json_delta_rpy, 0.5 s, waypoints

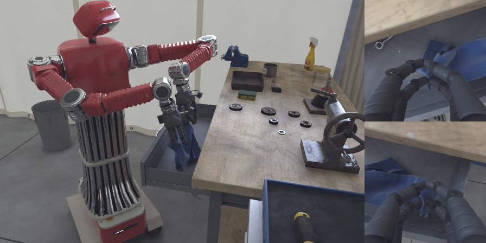R 603 159 154, 15 25 -96, 86 -52 0, 0, tips 18 -4 148, 18 6 149, -18 4 146, -18 -12 147. L 464 296 153, 24 12 -96, 45 -89 0, 0, tips 18 2 147, 18 -8 148, -18 -1 145, -18 15 146. Camera 1447 -352 744, -76 47 -45, 52 85 1

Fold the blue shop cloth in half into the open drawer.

{"right": {"position": {"x": -8.7, "y": 30.9, "z": 111.9}, "rotation": {"roll": 6.2, "pitch": -3.7, "yaw": -0.2}, "thumb": {"thumb_x": 0.0, "thumb_y": 18.2, "thumb_z": -9.7}, "index": {"index_x": 0.0, "index_y": -27.3, "index_z": -15.5}, "middle": {"middle_x": 0.0, "middle_y": -21.9, "middle_z": -12.1}, "ring": {"ring_x": 0.0, "ring_y": 23.4, "ring_z": -10.8}}, "left": {"position": {"x": -7.1, "y": 32.0, "z": 111.3}, "rotation": {"roll": 1.5, "pitch": -2.9, "yaw": 0.4}, "thumb": {"thumb_x": 0.0, "thumb_y": -17.1, "thumb_z": -9.4}, "index": {"index_x": 0.0, "index_y": 25.7, "index_z": -13.6}, "middle": {"middle_x": 0.0, "middle_y": 18.6, "middle_z": -10.5}, "ring": {"ring_x": 0.0, "ring_y": -20.0, "ring_z": -8.5}}}
